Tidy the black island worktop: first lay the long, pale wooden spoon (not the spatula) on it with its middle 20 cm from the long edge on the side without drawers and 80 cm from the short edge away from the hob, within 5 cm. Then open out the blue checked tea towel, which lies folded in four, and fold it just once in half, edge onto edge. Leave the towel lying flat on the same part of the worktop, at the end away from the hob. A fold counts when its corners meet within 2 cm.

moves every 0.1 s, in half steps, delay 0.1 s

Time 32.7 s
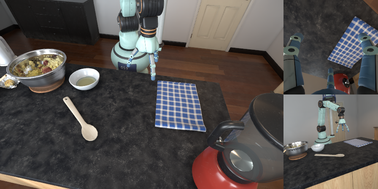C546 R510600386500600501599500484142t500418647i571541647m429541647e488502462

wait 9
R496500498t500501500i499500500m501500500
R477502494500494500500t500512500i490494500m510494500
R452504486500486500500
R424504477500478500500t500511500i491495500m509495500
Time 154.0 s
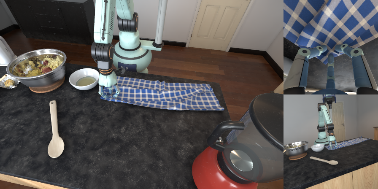C546 R465643382500600500515500401024t500480647i518510646m483510647e474516439

Rt500505500i496498500m505497500
Rt500505500i496497500m505497500
Rt500506500i496497500m505497500
Rt500506500i496497500m506496499
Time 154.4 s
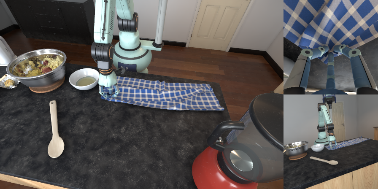C546 R465643382500600500515500401014t500486647i514508647m487508648e474516439

Rt500506500i495497500m506496499
R501504502t500506500i495497500m506496499
Rt500506499i495498500m502499499
R500504500t500507499i494497500
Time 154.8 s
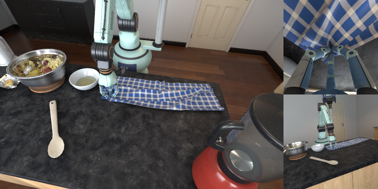C546 R465642382500600500515500401007t500490648i511506647m490506648e474515439

Rt500504498i497498498m504497498
R500504500t500512494i487492492m516491492
Rt500521487i476485482m527484482
Rt500527482i469482474m533480472
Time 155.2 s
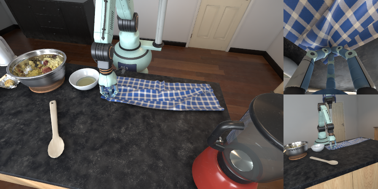C546 R465643382500600500515500401001t500493647i508505646m491506647e474515439

Rt500526482
Ri471483475
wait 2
R496482493
R493460486501496502500
R488440482501490502500
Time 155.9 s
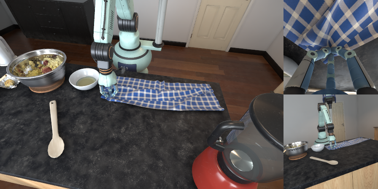C546 R464641381500600500515500401000t500494647i507504646m492505647e474515440

R487434485500488500500
R492456488500492500500
R497486495
hold
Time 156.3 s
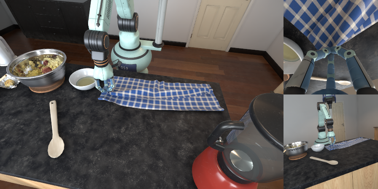C546 R462629378500600500522500402000t500494647i507501645m492505647e474512444

Ri471487476
hold
Rm532481473
hold
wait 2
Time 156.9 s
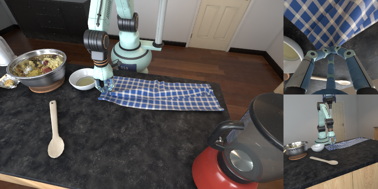C546 R462629378500600500522500402000t500494647i507500645m492505647e474512444

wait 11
R493464500500484500500
R485430503500468500500
R481426518500458500500
R480438535500452500500
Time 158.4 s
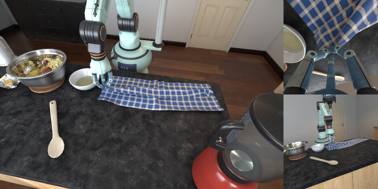C546 R459618379500600500542500409000t500494647i507500645m492505647e474508451

R483462557501452502500
R488488576501456502500
R494512581503462501500
R498528576503468501500
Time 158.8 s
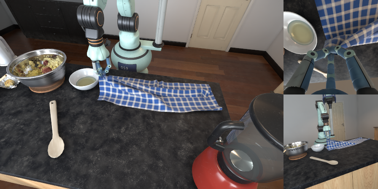C546 R457613392500600500567500426000t500494647i507501645m492505647e475503461

R502540571500472500500
R505546572500474500500
R507550568503474501500
R508554562503474501500
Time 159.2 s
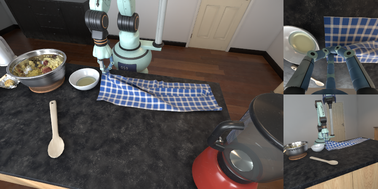C546 R457622408500600500582500442000t500494647i507501645m492505647e476500468

R511558555500474500500
R513558552500476500500
R511548541500480500500
R509534528500486500500
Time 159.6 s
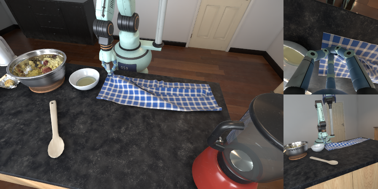C546 R460636421500600500592500460000t500494647i507501645m492505647e475501467

R505518514
R502506503500498500500
R500500500
hold
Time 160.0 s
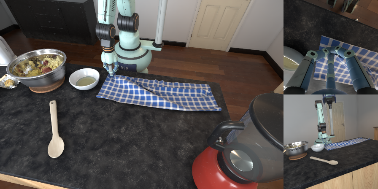C546 R461638423500600500593500463000t500494647i507501645m492505647e475501466

hold
R500508510500496500500
R501514519502492499500
R502510513502494499500
hold
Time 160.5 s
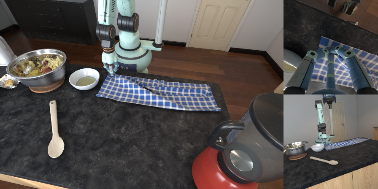C546 R461640425500600501594500466000t500494647i507501645m492505647e475501465

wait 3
Rt500522485i475489480m528484477
Rt500507493i489497492m513492490
Rt500491499i505506500m496502498
Rt500487500i510509502m491505500
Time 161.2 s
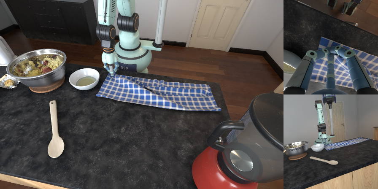C546 R461640425500600501594500466000t500493646i508501645m491505647e475501465

Rt500486501i511511503m490506501
Rt500491501i508507502m492505501
Rt500497500i503502500m497502500
Rt500501500
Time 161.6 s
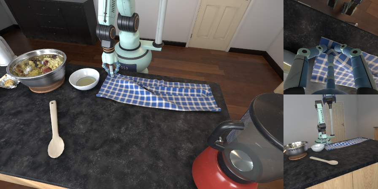C546 R461640425500600501594500466025t500479647i517511647m482510646e475501465

hold
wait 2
R494502516506500498500
R488502532512500497500
R486502536514500495500
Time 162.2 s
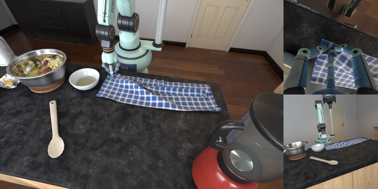C546 R460640428501600504594500467024t500480647i517510646m482510646e474501465

R487500538515500494500
R488494539518500495500
R490484536517500496500
R498464523512500497500
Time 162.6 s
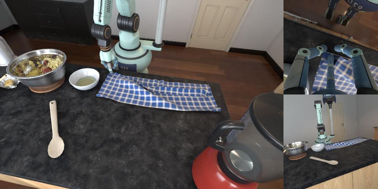C546 R458639437505599516594500467024t500480647i517510646m482510646e473502465

R505450514509500499500
R504464507506500498500
R501488502
hold
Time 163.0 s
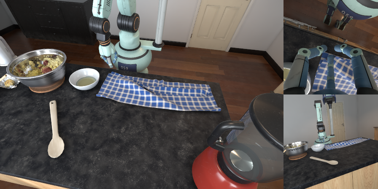C546 R458631440507598521594500467024t500480647i517510646m482510646e475499472

hold
R522494490497498502500t500495500i504502500m497502500
R546486479493496504500
R570478467489492505500t500496500
